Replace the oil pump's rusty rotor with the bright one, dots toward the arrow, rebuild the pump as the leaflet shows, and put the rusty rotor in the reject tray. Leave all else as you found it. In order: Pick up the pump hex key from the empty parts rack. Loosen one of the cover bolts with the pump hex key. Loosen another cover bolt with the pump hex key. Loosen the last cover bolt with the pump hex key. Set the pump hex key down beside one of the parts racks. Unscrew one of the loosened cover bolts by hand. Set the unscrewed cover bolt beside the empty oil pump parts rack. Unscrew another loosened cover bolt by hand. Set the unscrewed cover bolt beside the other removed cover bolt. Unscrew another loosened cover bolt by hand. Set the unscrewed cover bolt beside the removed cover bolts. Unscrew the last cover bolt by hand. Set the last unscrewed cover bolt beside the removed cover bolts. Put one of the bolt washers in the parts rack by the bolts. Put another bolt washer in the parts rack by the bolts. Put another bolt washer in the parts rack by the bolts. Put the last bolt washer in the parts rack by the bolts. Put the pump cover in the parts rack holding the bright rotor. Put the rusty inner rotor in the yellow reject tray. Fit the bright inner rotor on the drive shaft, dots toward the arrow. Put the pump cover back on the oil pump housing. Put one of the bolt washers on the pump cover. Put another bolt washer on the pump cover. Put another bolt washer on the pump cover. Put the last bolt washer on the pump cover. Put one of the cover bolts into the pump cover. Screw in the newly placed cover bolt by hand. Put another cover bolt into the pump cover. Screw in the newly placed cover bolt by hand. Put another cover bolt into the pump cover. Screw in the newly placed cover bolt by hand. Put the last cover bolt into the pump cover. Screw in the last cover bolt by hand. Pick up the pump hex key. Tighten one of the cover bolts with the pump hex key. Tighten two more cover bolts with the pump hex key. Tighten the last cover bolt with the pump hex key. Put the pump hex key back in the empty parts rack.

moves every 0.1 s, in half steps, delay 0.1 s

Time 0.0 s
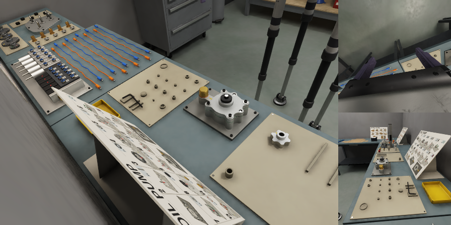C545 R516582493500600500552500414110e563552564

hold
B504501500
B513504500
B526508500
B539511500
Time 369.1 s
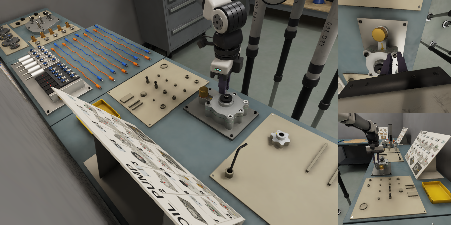C545 R530618388500600500554500584015e496537468

hold
R500500500500500500494
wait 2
R500500500500498500504
R500500500500498500504
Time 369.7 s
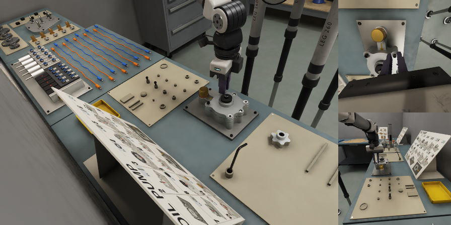C545 R530618388500600500556500583011e496537469

R500500498500500500504
hold
hold
hold
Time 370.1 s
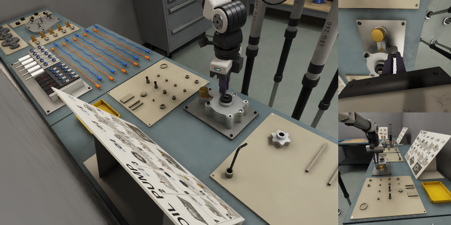C545 R530618388500600500555500583010e496537468

hold
R500500498500496500500
R500500498500476500500e496512502
R500500498498450500500
R500500498498422500500
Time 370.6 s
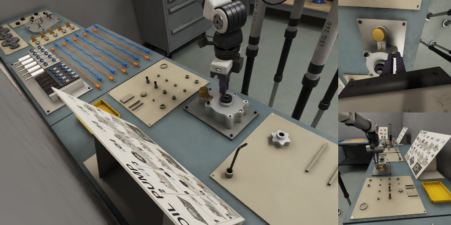C545 R530618388500600500549500587009e495538468

R500500498500402500500
R500502498500394500500
R500502498498392500500
R500502500498392500500
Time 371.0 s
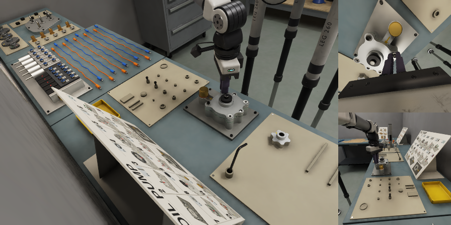C545 R530618388500600500484500599009e494541469

R500502500500392500500
R500502500500390500500
R500502500500390500500e494524502
R500500500500392500500
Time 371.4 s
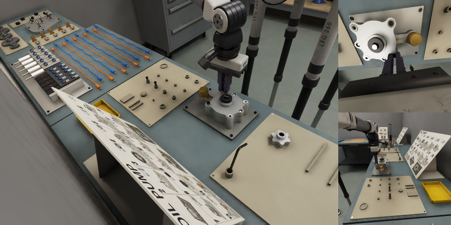C545 R530618388500600500417500556009e494545470

R500500500500392500500
R500500500500392500500
R500500500500392500500
R500500500500394500500
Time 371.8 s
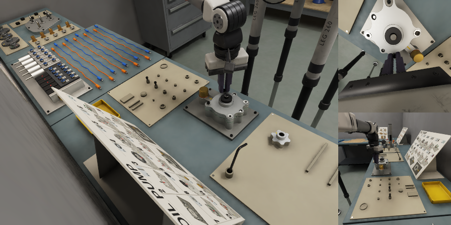C545 R530618388500600500403500477009e493548470

R500502500500394500500e498520500
R500502500500392500500
R498500500500392500500
R498502500502392500500
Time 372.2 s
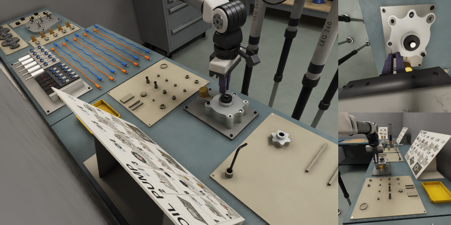C545 R530618388500600500449500414009e493552470

R498502500502392500500
R498502500500392500500
R498502500500392500500
R498502500500392500500e498518500
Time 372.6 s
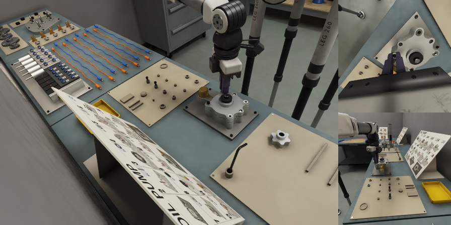C545 R530618388500600501528500404009e492554470

R498502500500394500500
R498502500500394500500
R498502500500396500500
R498502500500412500500
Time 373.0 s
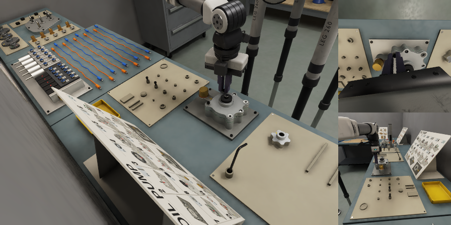C545 R530618388500600500589500454009e492557470

R498502500500434502500
R498502500500464502500
R498502500500488500500
hold
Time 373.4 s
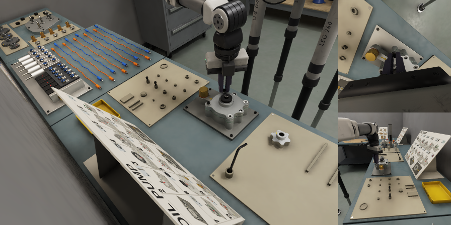C545 R530618388500600500600500502009e492558470

hold
R498502500500502500515
R498502500500502500506
hold
hold
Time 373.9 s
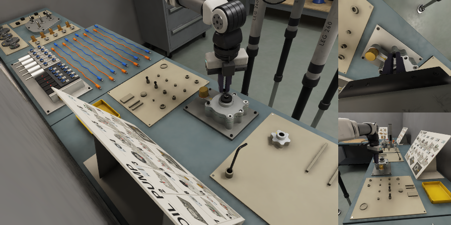C545 R530618388500600500600500503012e492558470

R500500500500504502500
R502500500500526502493
R502500500500552500500
R500500500500578500500
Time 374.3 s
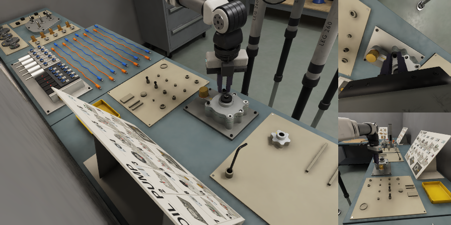C545 R530618388499600500599501489017e492557470

R498500500500596500500e500498500
R500500500500606500500
R500500500500608500500
R502500500500608500500
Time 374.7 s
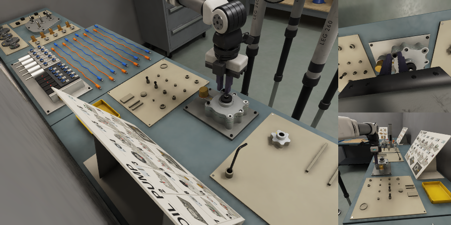C545 R530618388500600501567501426017e492556470

R500500500500608500503
R500500500500608500500
R500500500500608500500
R500500500500606500500
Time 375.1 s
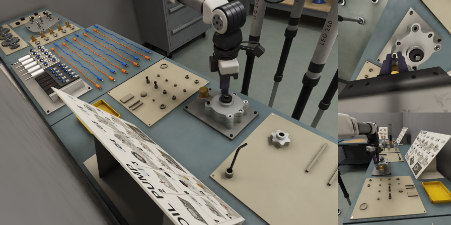C545 R530618388500600501492501400017e492554470

R500500500500606500496
R500500500500608500500
R500500500500608500500
R500500500500608502505
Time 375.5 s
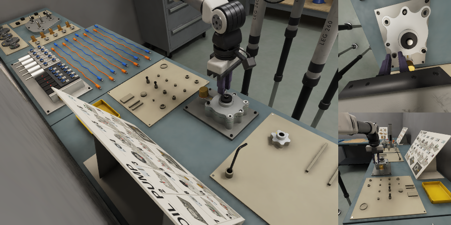C545 R530618388501600501422501437017e492551470

R500500500500608502500
R500500500500608500500e502494502
R500500500500608500500
R500500500500608500500
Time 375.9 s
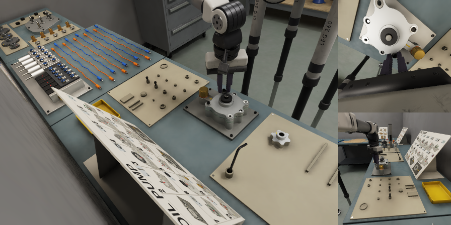C545 R530619388501600500401501513015e493548470

R500500498500606500500
R500500500500606500500
R500500500500608502500
R500500500500608500500
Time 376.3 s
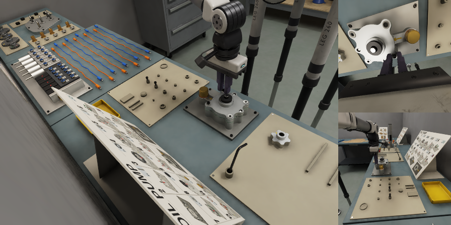C545 R530618388500600500441500581015e494544470

R500500500500608500500
R498500500500608500500e504486498
R500500500500604500500
R500500500500588500500
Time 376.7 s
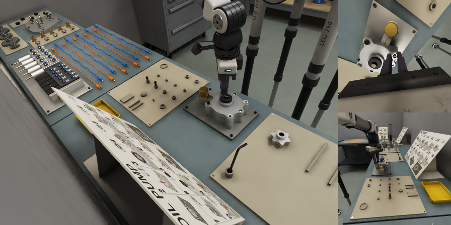C545 R530618388500600500518500598015e495540469

R500500500500564500500
R500500500500536500500
hold
hold
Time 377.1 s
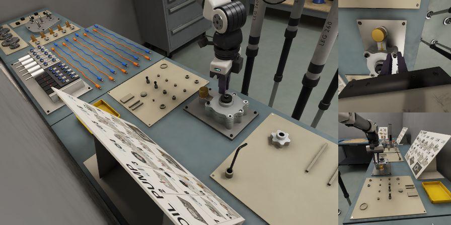C545 R530618388500600500556500583015e495538469

hold
R500500500500500500494
hold
hold
R498500498500500500497
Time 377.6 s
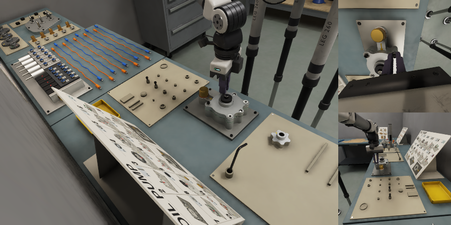C545 R530618388500600500556500583010e495537468

hold
hold
R498500500500486500500
R498500500500462500500
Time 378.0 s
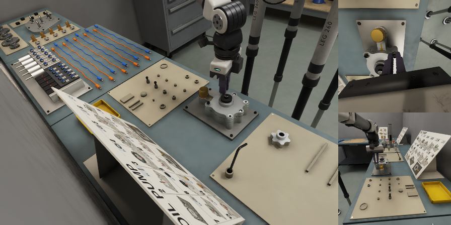C545 R530618388500600500554500584009e495537468

R498500500500436500500
R498500498498410500500
R498500498498396500500e494526504
R498500500500392502500
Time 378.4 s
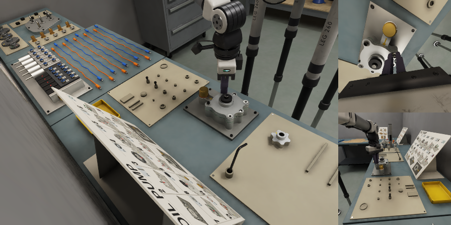C545 R530618388500600500503500600009e495540469

R498500500500392502500
R500500498500392500500
R500500498500392500500
R500500500498392500497e496522504
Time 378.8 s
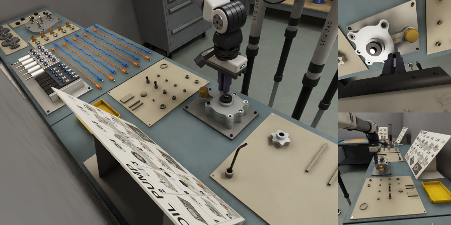C545 R530618388500600500430500571009e494544469

R500500500498392500500
R500500500500392500500
R500500500500394500500e498518500
R500500500500394500500
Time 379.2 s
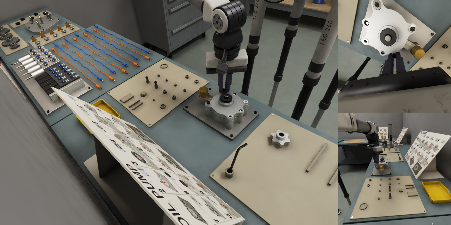C545 R530618388500600500400500498009e493547470

R500500500500392500500
R500500500500392500500
R498500500500392500500e500518502
R498500500500392500500
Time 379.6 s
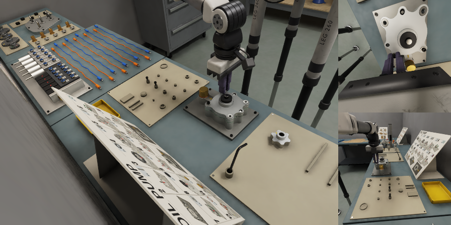C545 R530618388500600500433500426009e492550470

R498498500500392500500
R498498500500392500500
R498498500500392500500
R498498500500394500500
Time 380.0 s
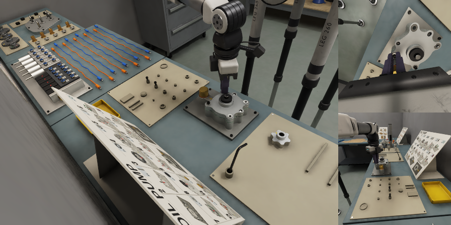C545 R530618388500600500508500400009e492554470

R498498500500394500500
R498498500500392500500
R498498500500392500500
R498500500500392500500
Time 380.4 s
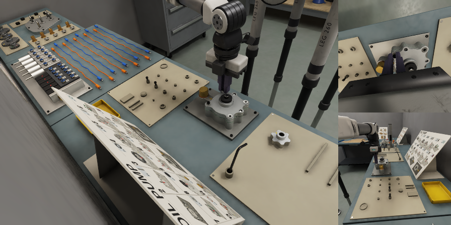C545 R530618388500600501578500437009e492556470

R498498500500404500500
R498498500500422502500
R498498500498450502500
R498498500498478500500
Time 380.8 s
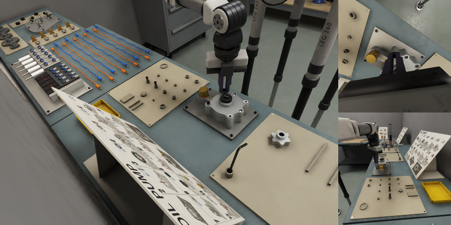C545 R530618388499600501600501497009e492558470

hold
hold
R500500500500500500500
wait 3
R500500500500500500506
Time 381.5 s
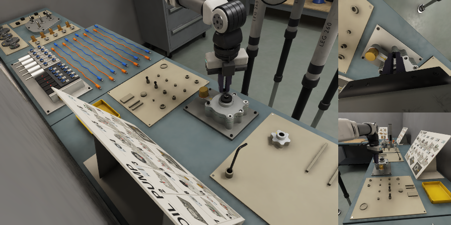C545 R530618388500600500600500503009e492558470

hold
hold
hold
R500500500500502500500
R500500500500522500500
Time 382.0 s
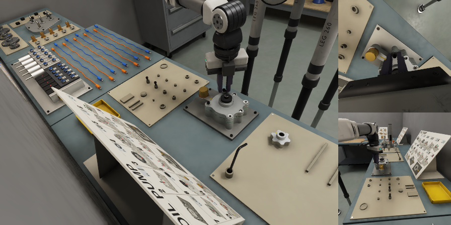C545 R530618388500600500600500503015e492558470

R500500500500546500500
R500498498500574500500
R500498500502594500500
R500500500502604500500
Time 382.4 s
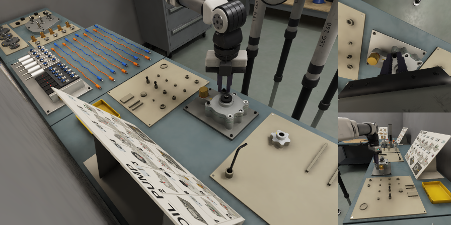C545 R530618388500600500596500471015e492557470

R500500500500608500500
R500500500500608500500
R500500500500608500500e502492502
R500500500500608500500
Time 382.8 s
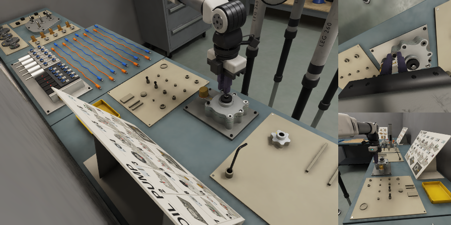C545 R530618388500600501546501411015e492554470

R498500500500608500500
R500500500500608500500
R500500500500608500500e500488500
R500500500500606500500
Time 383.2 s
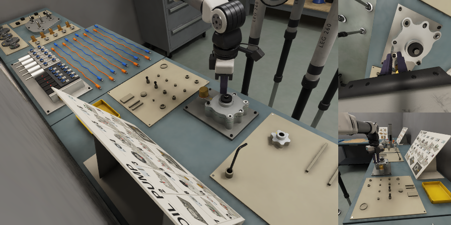C545 R530618388501600501466501406015e493551470

R500500500500606500500
R502500500500608500500
R500500500500608502500
R500500500500608500500
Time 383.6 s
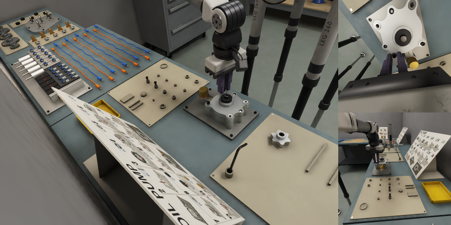C545 R530618388501600500409501459015e493548470

R500500500500608500500
R500498500500608500500
R500498500500606500500
R500500502500608500500
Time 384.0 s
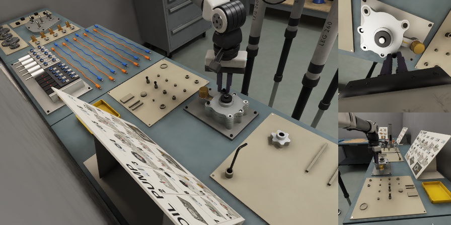C545 R530618388500600500408501539015e494543470

R500500500500608500500
R500500500500608500500e506484496
R500500500500608500500
R500500500500608500500
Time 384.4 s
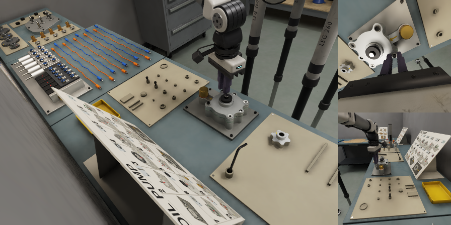C545 R530618388500600500465500593015e495539469

R498498500500606500500
R500500500500590500500
R500500500500570500500e496518500
R500500500500542500500e490536504
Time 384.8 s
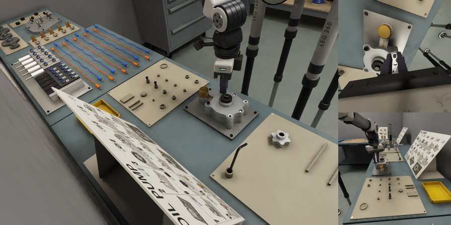C545 R530618388500600500539501592015e497534468

hold
R500500500
hold
R500500500500500500494
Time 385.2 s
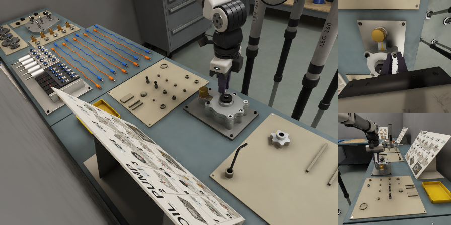C545 R530618388499600500555501583015e495538469

hold
hold
hold
R500500500500500500497
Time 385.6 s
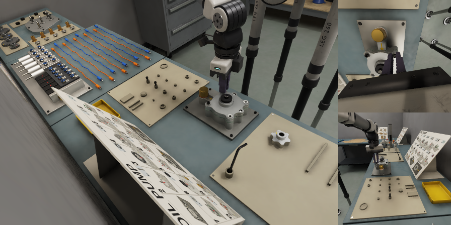C545 R530618388499600500555501583010e495538469

hold
R500500500500498500500
R500500498500480500500
R500500498500456500500
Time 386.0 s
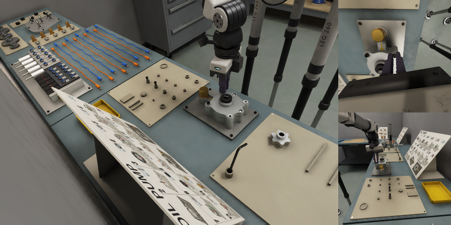C545 R530618388500600500555501584009e495538469

R500500498500428500500
R500500500500404500500
R500500500500394500500
R500500498500392500500e494526502
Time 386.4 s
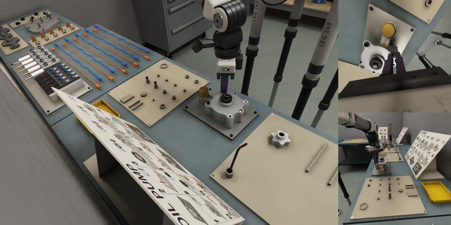C545 R530618388500600500507500600009e495541469

R500500500500392500500
R500498500500392500500
R500498500500392500500
R500498500500392500500
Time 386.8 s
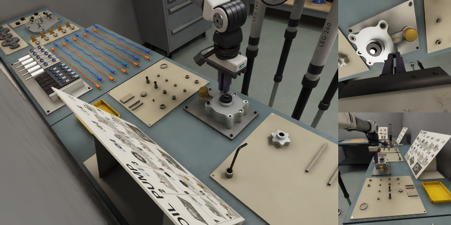C545 R530618388500600500432500574009e494545470

R500498500500394500500
R500498500500394500500
R500500500500392500497e496524502
R500500500500392500500
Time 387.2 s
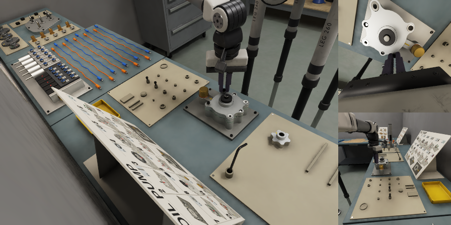C545 R530618388500600500400500502008e493549470

R498500500500392500500
R498500500500392500500
R498500500500392500500
R498500500500392500500
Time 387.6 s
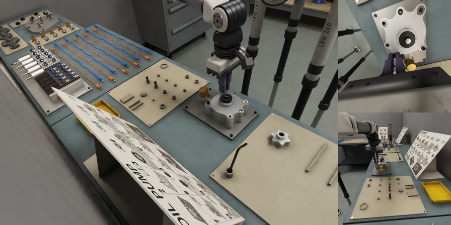C545 R530618388500600500430500429008e493553470

R498500500500394500500
R498500500500394500500
R498500500500392500500
R498500500500392500500
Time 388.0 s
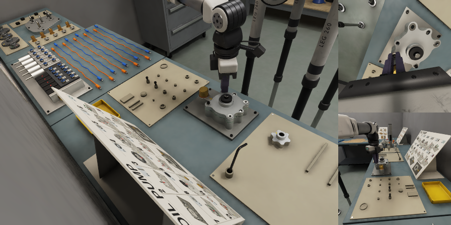C545 R530618388501600500503500400008e492556470

R498500500500392500500
R496500500500392502500e498516498
R498500500500392502500
R498500500500394500500
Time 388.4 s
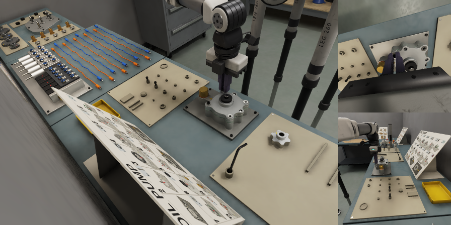C545 R530618388500600501575500434008e492558470

R498500500500410500500
R498500500500430500500
R498500500500458500500
hold
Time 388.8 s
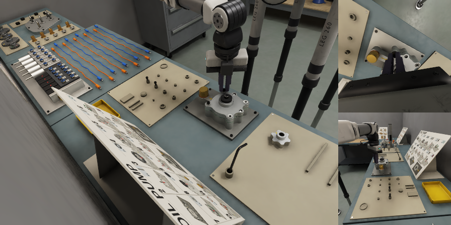C545 R530618388500600500600500496008e492560470

hold
R500500500500500502507
hold
hold
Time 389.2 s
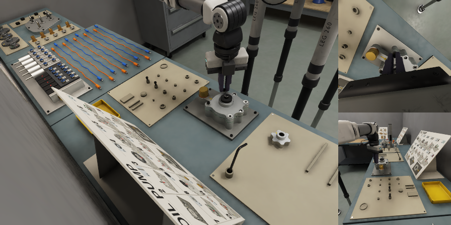C545 R530618388500600500600500503008e492560470

hold
R500500500500502500500
R500500500500520500500
R498500498500546500500
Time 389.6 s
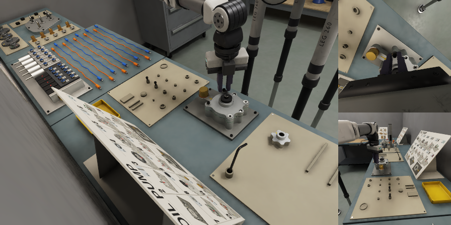C545 R530618388499600501600501502015e492560470

R498500500500574500500
R500500500500594500500e500498502
R502500500500604500500
R502500500500608500500
